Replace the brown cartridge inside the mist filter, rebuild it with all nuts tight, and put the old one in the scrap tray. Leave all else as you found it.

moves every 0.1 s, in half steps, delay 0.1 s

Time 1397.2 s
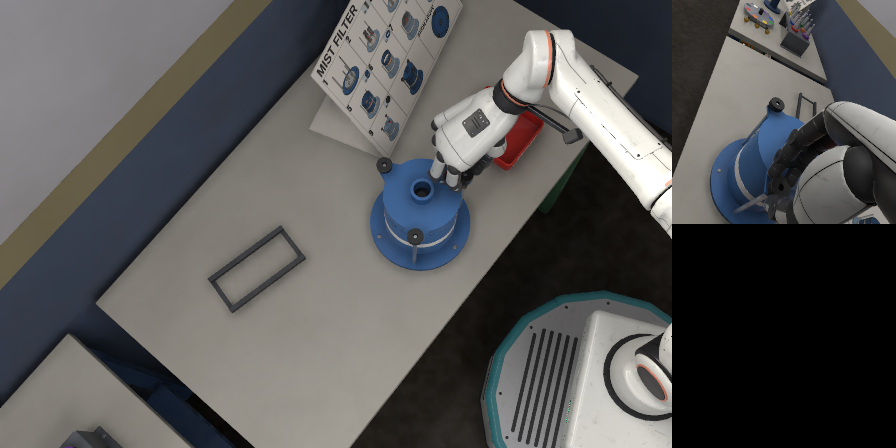C571 R530812375500600500411500455018t521544676i533583678m508585677r486557584l470558576e609746306

Rr499501496l500501497
hold
hold
Rr500502499l500501499
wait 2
R502498499502504501500m500483492r500502499
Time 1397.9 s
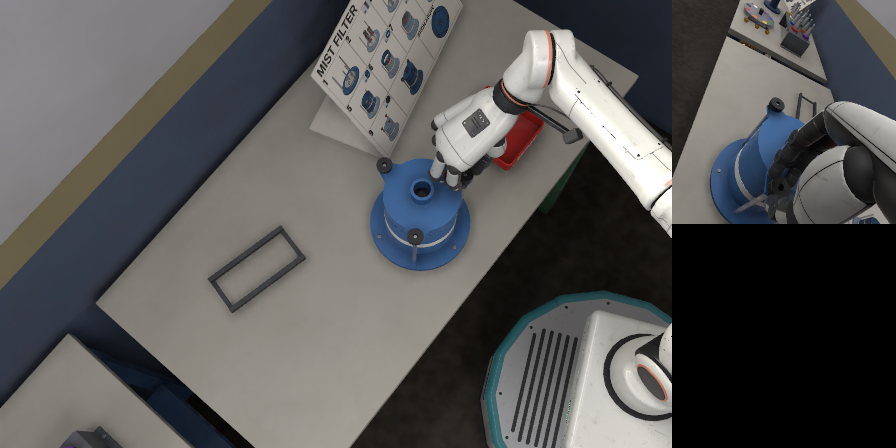C571 R530812375500600500411500455018t521544676i533583678m508585677r486560580l469560573e609746306

R502498499502510501500
R502498501500512500500
R502498501500510500500
R502500501500510500500
R502498501500512500500
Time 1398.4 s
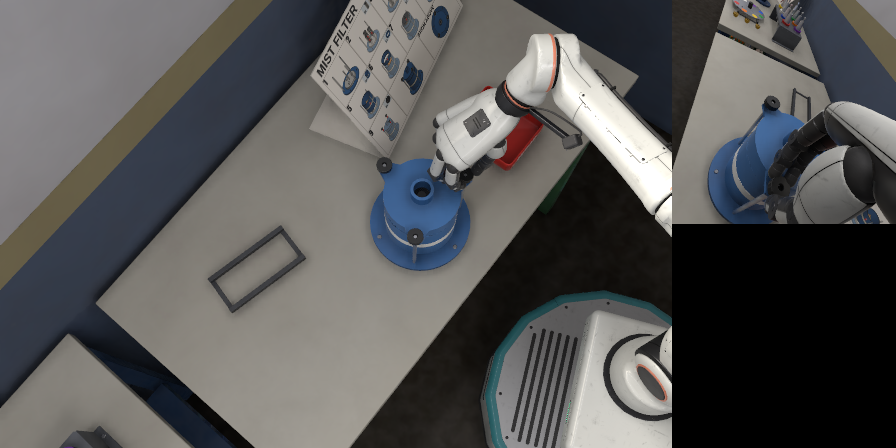C571 R530812375500600500408500462018t521544676i533583678m509585678r486561580l469560572e610745304

R502498501500512500500
R500500500502510501500
R500500500502510501500
R502500501502510501500
R502500501500512500500
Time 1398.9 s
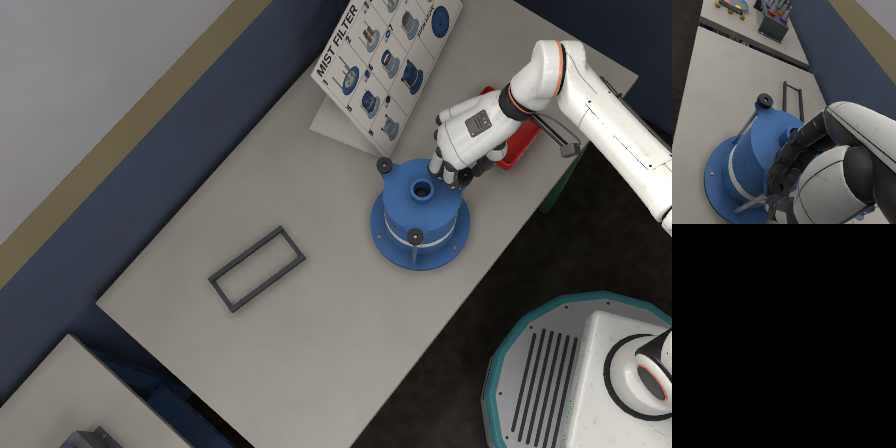C571 R530812375500600500404500472018t521544676i534583678m509585678r486561580l469560572e612744301

R502498501500512500500
R502500501502510501500
R502500501502510499500
R502500501501512498500
R502500501500512500500
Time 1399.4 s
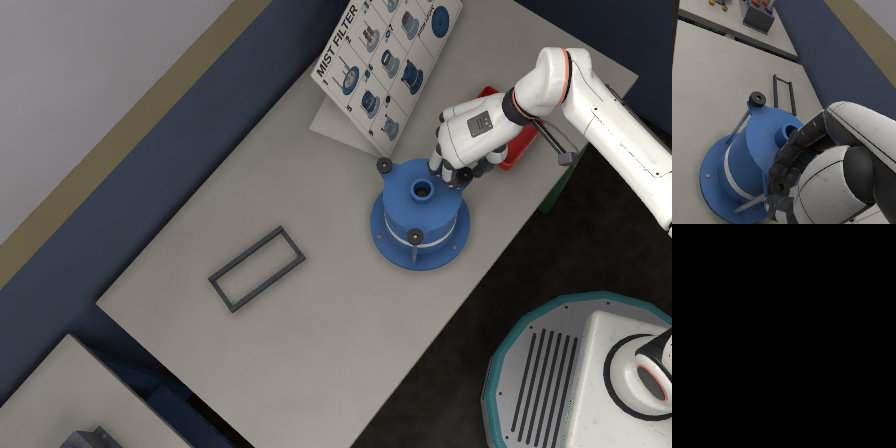C571 R530812375500600500402500482018t521544676i534583678m509585678r486561580l469560572e613744298

R502500501500510500500
R502500501502510501500
R502500501502510501500
R502500499500512500500
R502500499500512500500
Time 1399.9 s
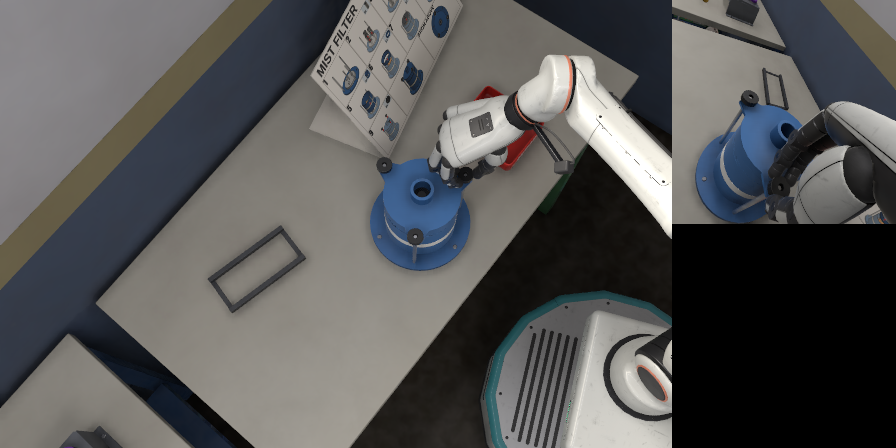C571 R530812375500600500400500491018t520544676i534583678m509585678r486561580l469560572e615743295

R502498499500510500500
R502498499501510498500
R502500499501510498500
R502500499502506501500
hold
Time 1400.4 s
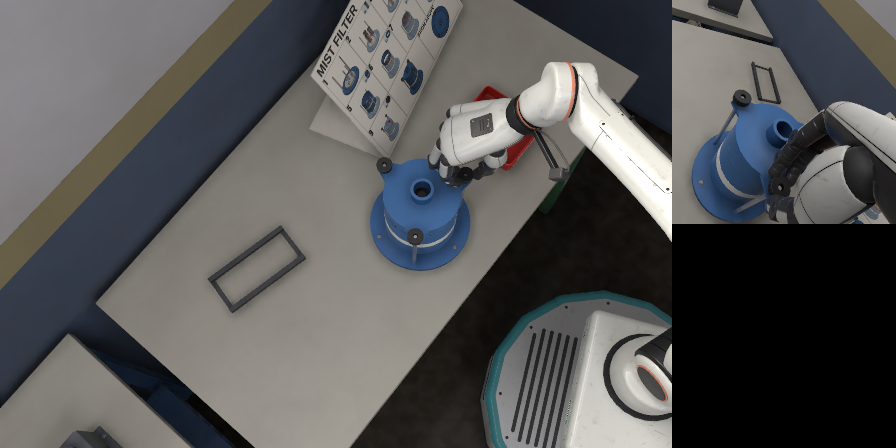C571 R530812375500600500400500501018t519545676i534583678m509586678r486561580l469560572e616743292

R502498501500502500500
hold
hold
R502500499501506498500
R502500499501510498500
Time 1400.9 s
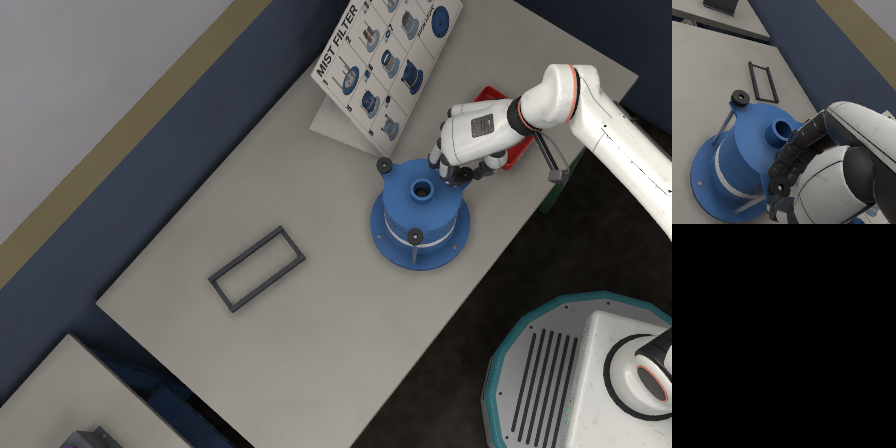C571 R530812375500600500400500502018t519545676i534583678m509586678r486561580l469560572e617743292

R502500499500512500500t507535487i497482493
R502500501500512500500
R502500501500512500500
R502500499500512500500
R502500499501512498500
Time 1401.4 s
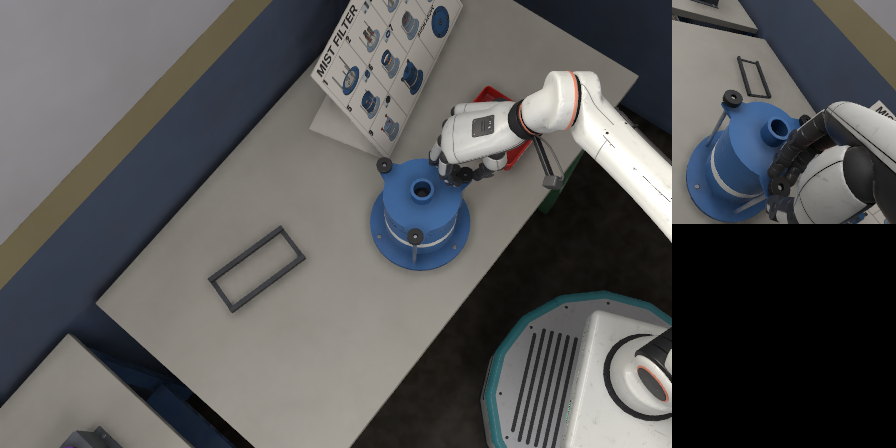C571 R530812375500600500401500513018t519545676i535582678m509586678r486561580l469560572e618743289

R502500501501512498500
R502498501500512500500
R502498499502512501500t508535487
R502498499502512501500
R502498499500512500500
